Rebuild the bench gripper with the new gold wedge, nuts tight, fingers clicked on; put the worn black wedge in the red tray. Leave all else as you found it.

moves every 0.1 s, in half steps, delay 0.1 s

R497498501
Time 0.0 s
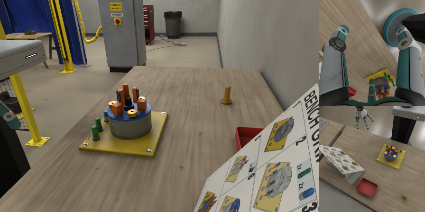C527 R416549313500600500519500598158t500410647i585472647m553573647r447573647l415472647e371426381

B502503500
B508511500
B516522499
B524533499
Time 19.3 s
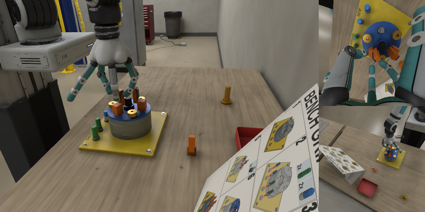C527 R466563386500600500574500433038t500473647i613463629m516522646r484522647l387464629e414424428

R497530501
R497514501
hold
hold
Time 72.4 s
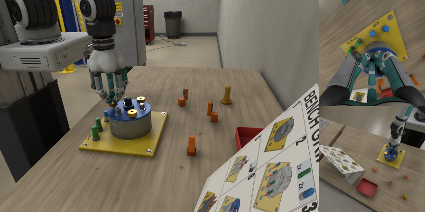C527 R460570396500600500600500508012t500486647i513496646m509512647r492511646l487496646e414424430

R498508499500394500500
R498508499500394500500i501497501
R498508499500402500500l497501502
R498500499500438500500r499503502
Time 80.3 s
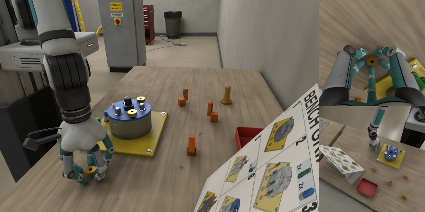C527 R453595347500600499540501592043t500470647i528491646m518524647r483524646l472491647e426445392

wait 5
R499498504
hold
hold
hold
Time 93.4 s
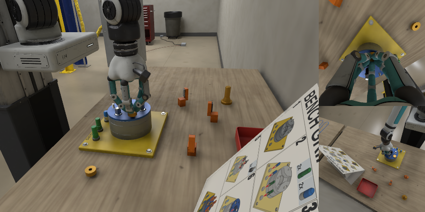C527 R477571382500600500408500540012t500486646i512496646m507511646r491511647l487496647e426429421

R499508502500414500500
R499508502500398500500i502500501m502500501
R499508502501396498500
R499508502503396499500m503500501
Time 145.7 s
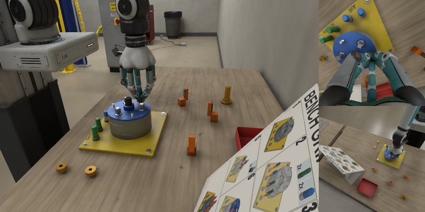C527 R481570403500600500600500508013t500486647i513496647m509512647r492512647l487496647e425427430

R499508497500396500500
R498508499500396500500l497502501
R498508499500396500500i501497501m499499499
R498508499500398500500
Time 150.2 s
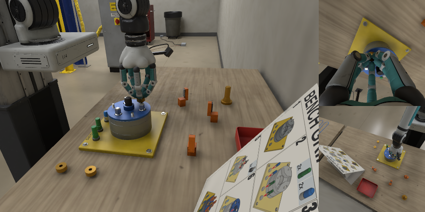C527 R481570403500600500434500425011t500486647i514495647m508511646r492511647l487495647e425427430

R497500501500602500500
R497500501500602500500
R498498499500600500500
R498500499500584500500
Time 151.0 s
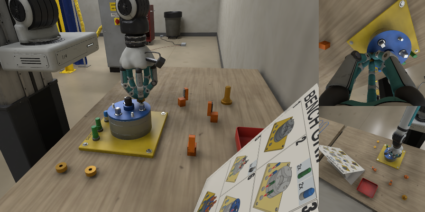C527 R481570403500600500400500504011t500486647i514495647m508511646r492510646l487495646e425427430

R498508499500398500500l499501501
R498508499500396500500
R498508499500396500500r499502501
R498508499500396500500m500500501l499502501
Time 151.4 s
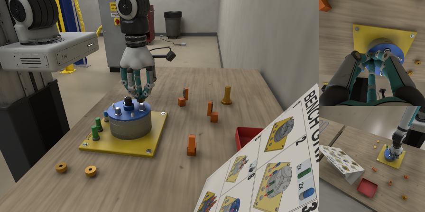C527 R481570403500600500419500441011t500486647i514495647m508511646r492510646l487495646e425427430

R498508499500396500500
R498508499500396500500
R496508499500396500500
R496508499500398500500m501501501r500502501l498502501
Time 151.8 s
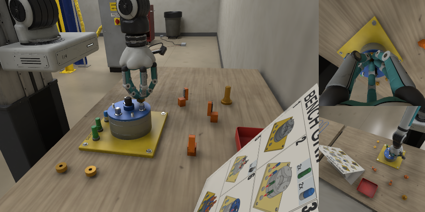C527 R481570403500600499494499400011t500486647i514495647m508511646r492511646l487495646e425427430

R496508499502398501500m501501501
R498508499502396501500l498503501
R498508499500396500500
R496508499500396500500l497503501
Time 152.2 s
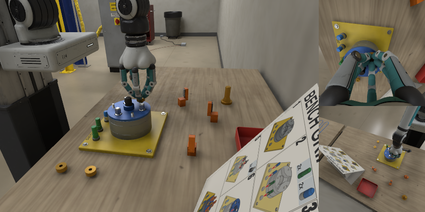C527 R481570403500600500566499425011t500486647i514495647m508511646r492511646l488495646e425427430

R496508499500396500500
R498508499502396501500
R498508499501396503500m501502501l497504501
R496508499499398502500l497504501
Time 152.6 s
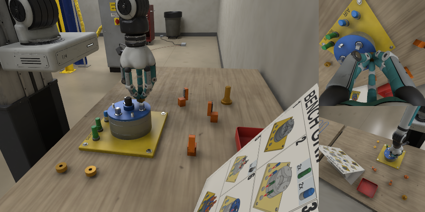C527 R481570403500600500599500483011t500486647i514495647m508511646r492511646l488495646e425427430

R496508499500398500500l497503501
R496508499500396500500i499500500r499502502
R496508499499396502500l496501502
R498508499499396502500
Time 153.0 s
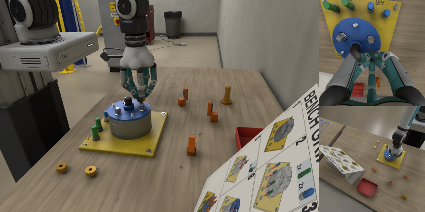C527 R481570403501600500582499557012t500486647i514495647m508512646r492511647l487498646e425427430

R496508499500396500500
R496508499500396500500l500499500
R496508499499396502500i498501499r498503502l502498499
R496508499499396502500r498504502l503498499
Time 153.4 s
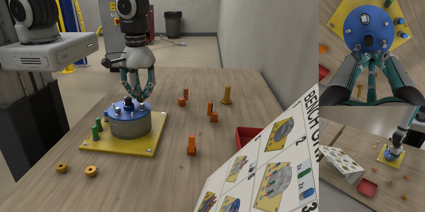C527 R481570403501600500518500598012t500486647i514495647m508512647r492510647l484497648e425427430

R496508499500396500500m502500501l502499499
R496508499500398500500
R496508499498398499500i498501499
R496508499498416499500i498501499
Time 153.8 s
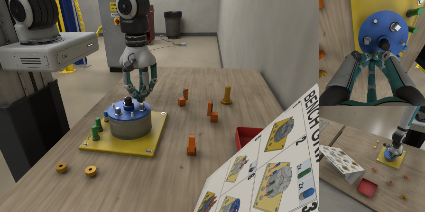C527 R481570403500600500436500577012t500486647i514496647m507512646r492511647l487496647e425427430

R496508499500456500500m503499502
R497508497500486500500i497501499r499505502
hold
hold
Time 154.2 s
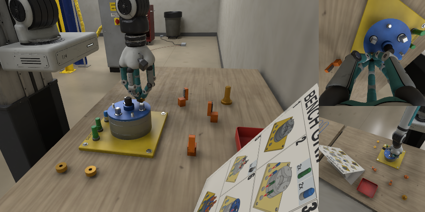C527 R481570403500600500423500564011t500486647i513496647m507511647r491511647l486496647e425427430

Ri499500499m504500501
Rr500505501l502500499
R498506499m505500501
R498498499
R498494499500518500500r500501500
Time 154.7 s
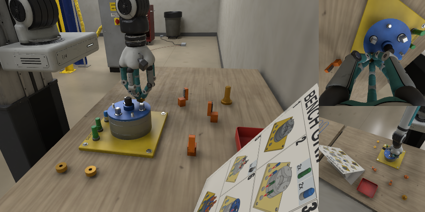C527 R481570403500600500423500564013t500486647i513496646m508511647r491514647l486496647e425427430

R498496499500558500500i500501500r500497500
R498498499498590499500i501500500m498500499r500496499
R498498499500600500500l499500500
R498498499500600500500m497500499
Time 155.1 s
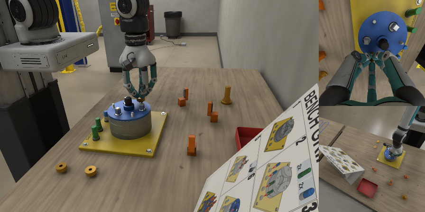C527 R481569403500600500472500596013t500486647i513496646m510511647r491512647l487496646e424427430

R498500499500600500500
R498500499500600500500
R498498499500602500500
R498498499500602500500
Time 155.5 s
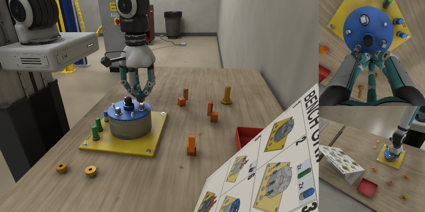C527 R481569403500600500538500592012t500486647i513496646m508511647r491512647l486496646e424427430

R498498499500600500500
R498500499500600500500
R498500499500600500500
R498498499500600500500
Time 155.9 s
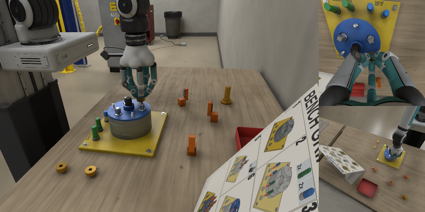C527 R481569403500600500595500530012t500486647i513496646m508511647r491512647l486496646e425427430

R498498499500602500500
R498498499501602498500
R498500499501600498500
R496500499500600500500
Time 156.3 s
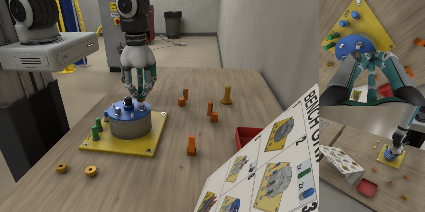C527 R481569403500600500593500463012t500486647i513496646m508511647r491512647l486496646e424427430

R498498499500600500500
R497498501500602500500
R497498501500602500500
R498500499500600500500
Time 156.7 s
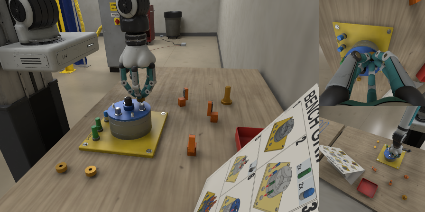C527 R481569403500600500530500405012t500486647i513496646m508511647r491512647l486496646e424427431

R498500499500600500500
R498498499500600500500
R498498499501600498500
R498498499501602498500
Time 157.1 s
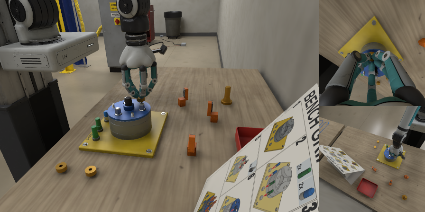C527 R481569403500600500464500407012t500486647i513496646m508511647r491512647l486496646e425427430

R496498499500602500500
R498498499500600500500
R498500499500600500500
R498500499500600500500
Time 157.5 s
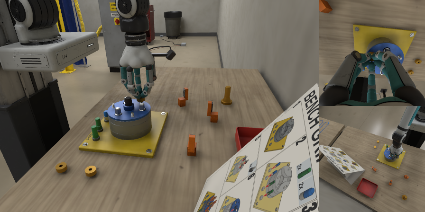C527 R481569403500600500405500468012t500486647i513496646m508511647r491512647l486496646e424427430

R498498499500600500500
R498502499500578500500
R498508499500536500500
R498510499500484500500
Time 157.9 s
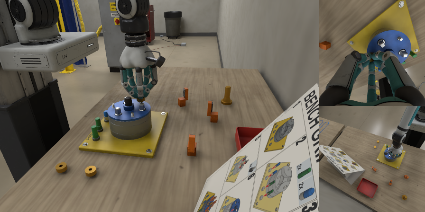C527 R481570403500600500403500522012t500486647i513496646m508511647r492511646l486496646e425427430

R498508499500434500500
R498508499500404500500i500500501r501500501l500500501
R498508499500396500500i500499501r501501501
R498508499500394500500l500501501
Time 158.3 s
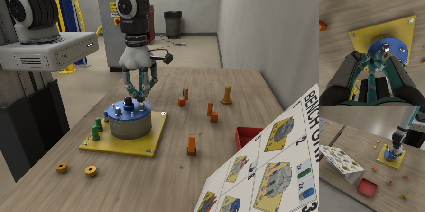C527 R481570403500600500408500462012t500486647i513496646m508512647r491510646l487495646e425427430

R498508499500394500500
R498508499500394500500
R496508499500392500500l499501501
R496508499500392500500r501502501
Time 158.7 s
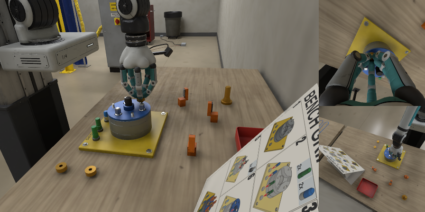C527 R481570403500600500454500411012t500486647i513496646m508511647r491510646l487495646e425427430

R498510499500394500500
R498510499500394500500r501502501
R498510499500394500500l498502501
R498510499500394500500r501503501
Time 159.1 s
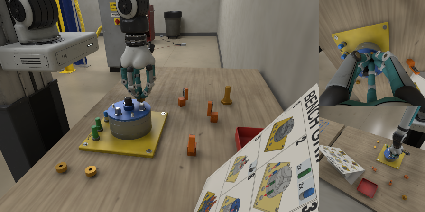C527 R481570403500600500532500405011t500486647i514496647m508511647r492510647l488495647e425427430

R498510499502394501500i499498501
R496510499502394501500
R496510499500394500500
R498510499500394500500r501503501l497502501
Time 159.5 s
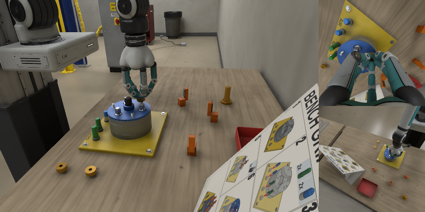C527 R481570403500600500590500457011t500486647i513496647m508511647r492511647l488495647e425427430

R498510499499394502500
R498510499499394502500
R498510499500394500500
R499510497500394500500r501503501
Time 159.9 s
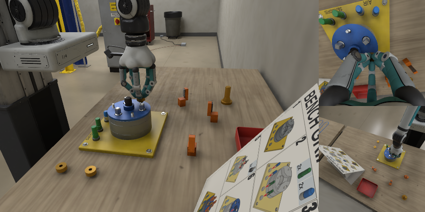C527 R481570403500600500590500543012t500486647i513496647m508511647r492511647l487496647e425427430

R499510497500394500500i501498501
R498510499500392500500r500503501
R498510499500392500500
R498506499500410500500
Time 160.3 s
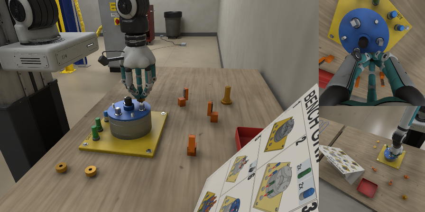C527 R481570403500600500540500591012t500486647i513496647m508512647r492511647l487496647e425427430

R498500499500452500500i501497501
R498494499i501497500l497500501
hold
Ri500501500r499499500l501499500
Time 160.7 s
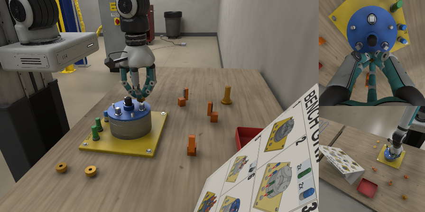C527 R481569403500600500511500599013t500486647i513494647m508511647r492514647l484497647e424427430

Rr499498499l502499499
Ri500502500
Rt500497500i502500499m502502500r499501499l499499499
Rt500494500i506499500m504505500r497504500l495498500
Rt500491500i509497500m506508500r495507500l491497500
Rt500491500i509497500m506508500r494508500l491497500
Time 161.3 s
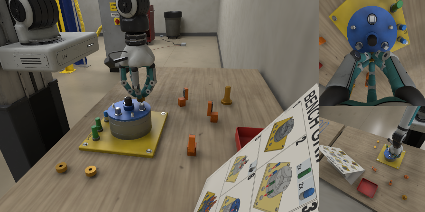C527 R481569403500600500511500599016t500483647i515495646m509513646r491513646l485496646e424427430

hold
hold
hold
hold
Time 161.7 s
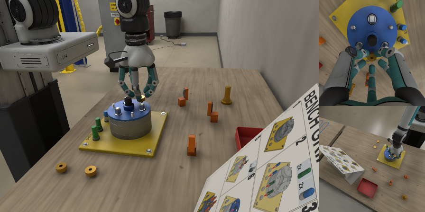C527 R481569403500600500511500599035t500474647i524492646m515521646r485521646l476493646e424427430

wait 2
R498502499
R498510499
R498516499
R498516499
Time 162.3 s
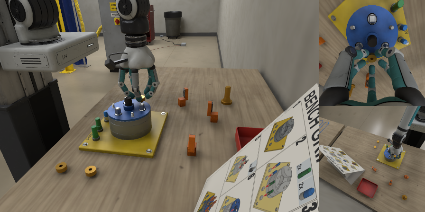C527 R481571403500600500511500599035t500474647i524492646m515521646r485521646l476493646e425427430

R498512499
hold
hold
R496498500t500501500m500499500
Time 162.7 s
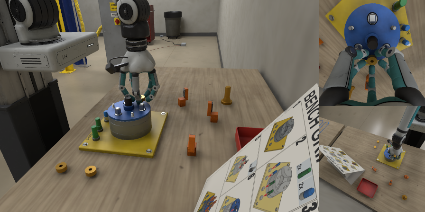C527 R481573403500600500511500599035t500474647i524492646m515521646r485521646l476493646e427428429

Rt500505500i496501500m497497500r502497500l504501500
Rm497496500
Rt500505500i496502500m497496500r502496500l504501500
Rt500505500i496502500m497496500r503496500l504501500
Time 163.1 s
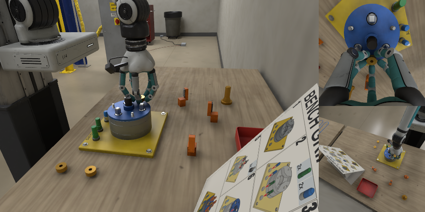C527 R481573403500600500511500599028t500479647i521493646m513518647r486519646l479493646e427428429

Rt500505500i496502500m497496500r503496500l504501500
Rt500505500i495501500m497496500r503496500l505501500
Rt500503499i497501499m498497499r502498499l503501499
R498500499t500508495i490503494m493491494r507491494l510503494
Rt500513492i482506489m489485489r511485489l518505489
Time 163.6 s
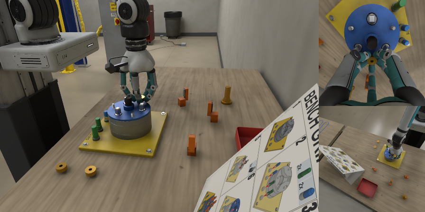C527 R481573403500600500511500599022t500482648i518494647m511516648r488517647l481494647e427428429

Rt500515491i480506487m487482486r513482487l520506487
Rr513483488
Rm488483487r513484488
Ri482507489
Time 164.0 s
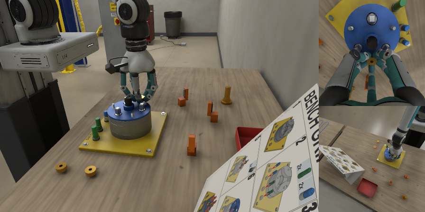C527 R481573403500600500511500599020t500483646i517494646m510514646r488515646l482495646e427428429

R498496499
R498492499
R498490499
hold
hold
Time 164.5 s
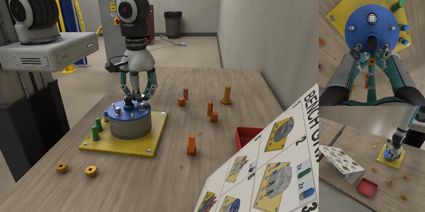C527 R481572403500600500511500599020t500483646i517494646m511514646r488515646l482495646e426428429

Ri482508489l519504489
hold
R498496499
R498476499
R496450499
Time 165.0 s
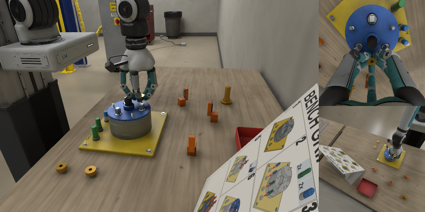C527 R481571403500600500511500599020t500483646i517494646m511514646r488515646l483495646e425427430

R489446472500498500500
R483458438
R478476411500498500500
R476490399500496500500
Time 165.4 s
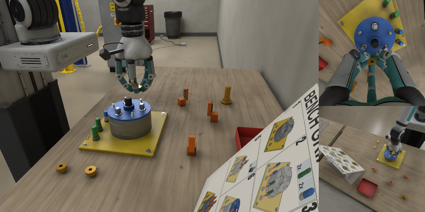C527 R479562396500600500510500600020t500483646i517494646m511514646r488515646l483495646e419425431

R476498395500496500500
R474500394499496502500
R471500395
R473500396498496499500
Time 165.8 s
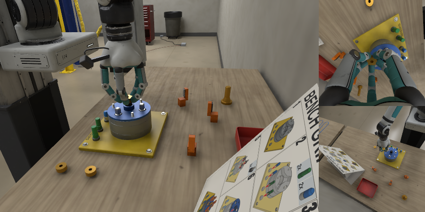C527 R474561370500600501507499600020t500483646i517494646m511514646r488515646l482495646e420428419

R473504396498496499500
R473508396
R476522401497496501500
R477540408i483509489m487484488r514485488l519503489
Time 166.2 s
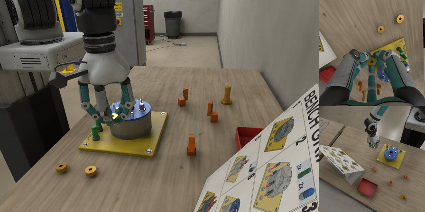C527 R468562347500600501504499600020t500483646i517494646m511514646r488515646l482495646e422434406

R480560424500496500500
R484578440
R490590460498498499500
R493590478
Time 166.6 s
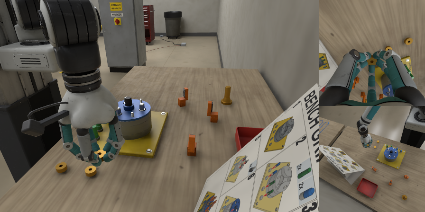C527 R464578331500600502502498600020t500483646i517495646m510515646r488515646l483494646e427446391

R498574495498498499500
R499552502
R499534504
R497524503
